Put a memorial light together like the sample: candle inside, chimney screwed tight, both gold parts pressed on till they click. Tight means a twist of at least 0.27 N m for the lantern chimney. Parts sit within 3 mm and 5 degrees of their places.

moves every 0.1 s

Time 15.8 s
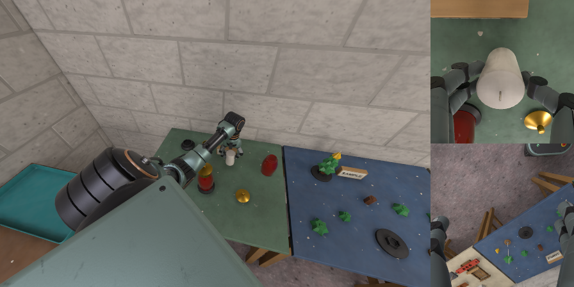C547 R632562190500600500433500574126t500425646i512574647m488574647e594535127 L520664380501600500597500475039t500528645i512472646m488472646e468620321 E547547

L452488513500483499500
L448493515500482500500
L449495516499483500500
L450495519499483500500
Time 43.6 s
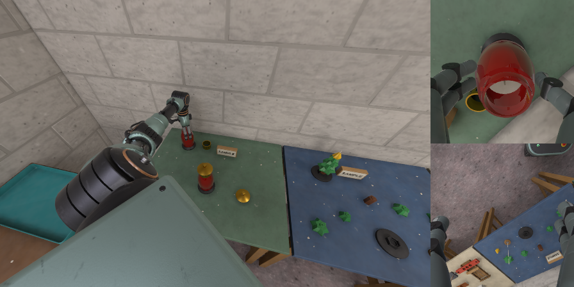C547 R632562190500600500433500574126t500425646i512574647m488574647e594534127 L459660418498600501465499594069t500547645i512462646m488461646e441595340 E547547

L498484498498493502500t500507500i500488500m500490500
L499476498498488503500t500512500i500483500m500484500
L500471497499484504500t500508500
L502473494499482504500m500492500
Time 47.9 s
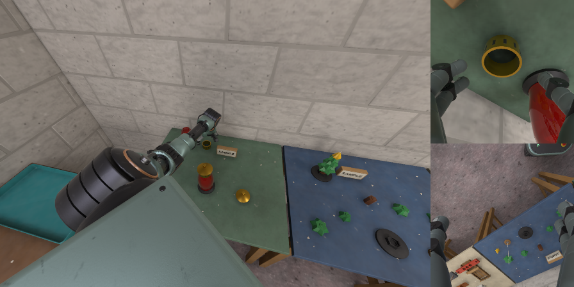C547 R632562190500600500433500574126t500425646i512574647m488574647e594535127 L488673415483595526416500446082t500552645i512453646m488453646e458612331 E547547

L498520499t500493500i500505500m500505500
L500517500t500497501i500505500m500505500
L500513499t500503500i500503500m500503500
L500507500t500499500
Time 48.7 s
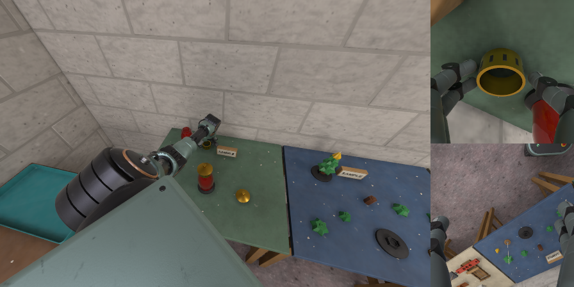C547 R632562190500600500433500574126t500425646i512574647m488574647e594535127 L488680415483595527416500446061t500540645i512462646m488462646e461613330 E547547

Lt500493500i500509500m500509500
Lt500488500i500512500m500512500
Lt500488500i500510500m500510500
Lt500495500
Lt500495499i500504499
Lt500485496i500512497m500511497
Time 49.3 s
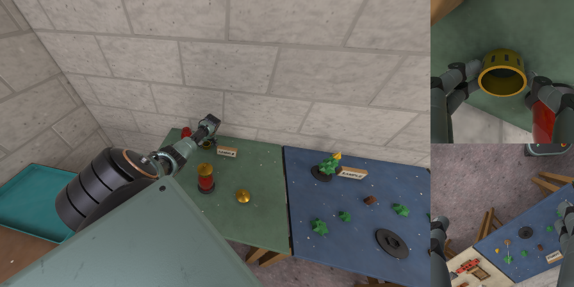C547 R632562190500600500433500574126t500425646i512574647m488574647e594535127 L488680415483595527416500446049t500534646i512468647m488469647e460613330 E547547

Lt500475492i500519495m500518495
L499498499t500473491i500520494m500520494
L500491500500499500500t500473491i500522494m500521494
L500481500500498500500
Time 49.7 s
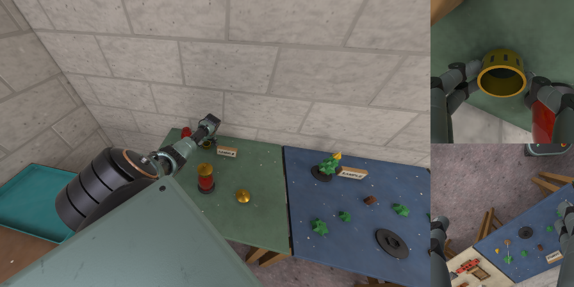C547 R632562190500600500433500574126t500425646i512574647m488574647e594535127 L488680415483595527416500446046t500532645i512469646m488470646e460613330 E547547

L500467500500497500500
L498456498500496500500
L494449498500495500500
L487446499500495500500
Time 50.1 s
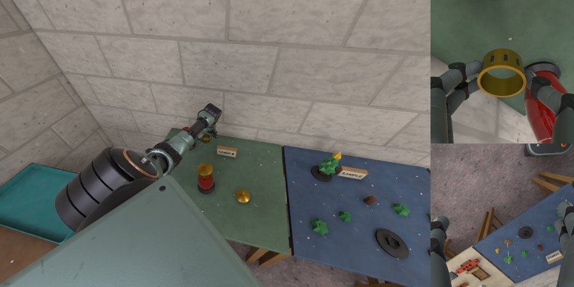C547 R632562190500600500433500574126t500425646i512574647m488574647e594535127 L487663414482595526419501441046t500532645i512469646m488470646e455610332 E547547

L478448501500495500500
L470453502499494500500
L461463503499494500500
L455474504499494499500
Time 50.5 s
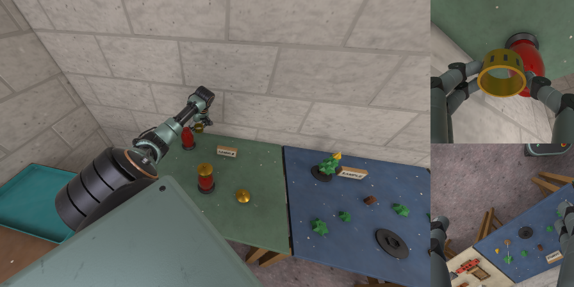C547 R632562190500600500433500574126t500425646i512574647m488574647e594535127 L476644415480595524424500435046t500532645i512469646m488470646e443601337 E547547

L457491504500495499500
L462501504500496500500
L474506503
L485504502500498500500
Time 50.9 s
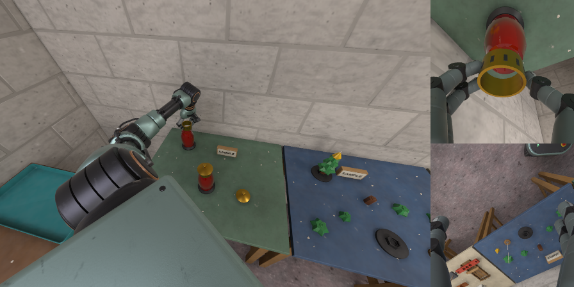C547 R632562191500600500433500574126t500425646i512574647m488574647e595535127 L461643417479595523428500431046t500532645i512469646m488470646e432593337 E547547

L493502501
L497500500
hold
hold
hold
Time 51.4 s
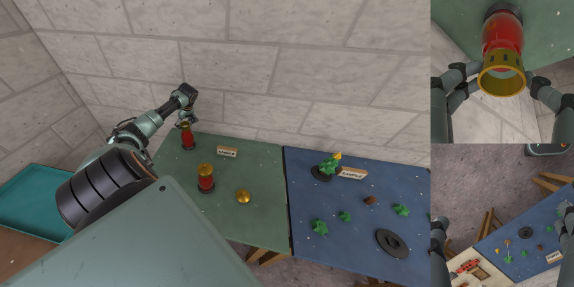C547 R632562190500600500433500574126t500425646i512574647m488574647e595535127 L459644418478595523429501430046t500532645i512469646m488470646e430593337 E547547

L499501500499500498500
L500503500498500497500
L500504500
L500504500500500499500
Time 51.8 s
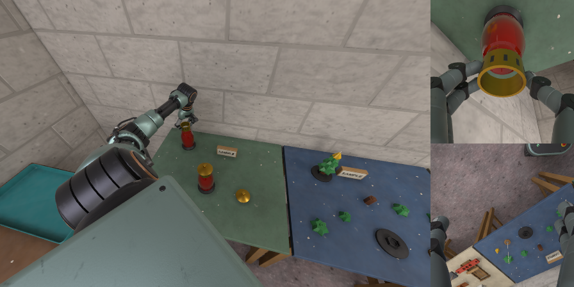C547 R632562191500600500433500574126t500425646i512574647m488574647e595535127 L459645418481596521429501430046t500532645i512469646m488470646e431593337 E547547

L500505500
L499505500
L499506500
L500506499
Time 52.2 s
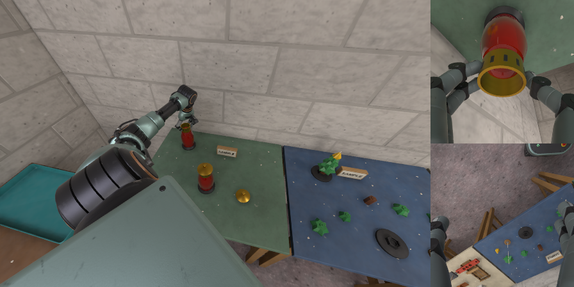C547 R632562191500600500433500574126t500425646i512574647m488574647e595535127 L459648418481596521429501430046t500532645i512469646m488470646e432594337 E547547

L500507499
L500508499
L499507499
L499507499
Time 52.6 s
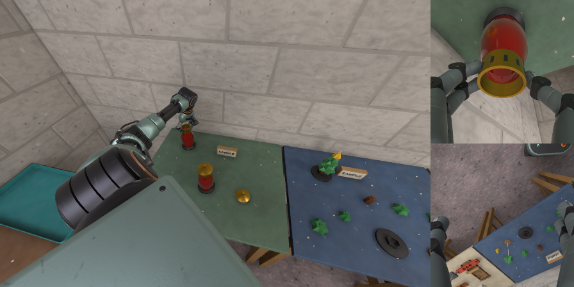C547 R632563191500600501433500574126t500425646i512574647m488574647e595535128 L459649419481596522429502430045t500532645i512469646m488470646e432595337 E547547

L499504499
L499501500
L499498500
L500496499
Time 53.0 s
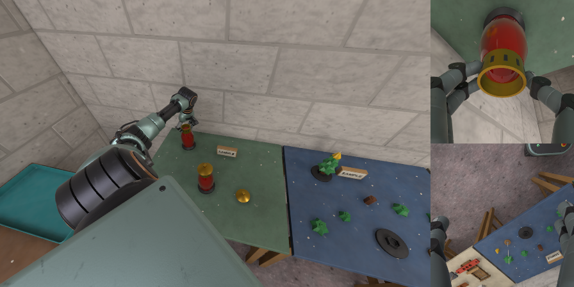C547 R632562191500600500433500574126t500425646i512574647m488574647e595534127 L459649418481596521429501430045t500532645i512469646m488470646e432595337 E547547

L500494499
L499493499
hold
hold
